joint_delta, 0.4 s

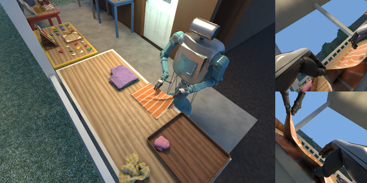R joints 6 27 -54 103 -83 -39 102, 443 -61 841, 75 22 -62, 59 18 79, 43, tips 15 18 124, 21 76 125, 4 76 125. L joints -25 3 -8 129 26 -17 -28, 404 138 905, 69 -20 -69, -67 19 -72, 0, tips 13 -38 126, 19 -50 125, 4 -48 126. Torso joints 329. Base. Camera 1215 565 1970, -41 -49 -77, -80 60 4

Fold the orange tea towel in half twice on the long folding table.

R485537520515496495529500t500500500i500500500m500500500 L488493496475495539495500t503475490i501513494m501508495 B500500500
